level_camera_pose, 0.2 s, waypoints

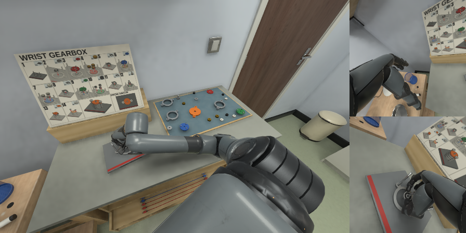R -230 498 304, -2 100 1, -89 -2 45, 10, tips 17 27 108, 25 62 110, 6 45 64, -14 43 57. L -437 169 120, 0 100 0, 88 0 -47, 96, tips 17 13 122, 29 -106 123, 6 -107 125, -18 -107 121. Base. Head -38 45. Camera 532, 0 71 71, 100 0 0
R442624326498600501411498545010t500500500i500500500m500500500r500500500 L391542280500600500588500453096t500500500i500500500m500500500r500500500 B500500500 E500500

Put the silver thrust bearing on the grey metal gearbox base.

R442626326498600502411498545000t504515493i499484491 L391542280500600500588500452096
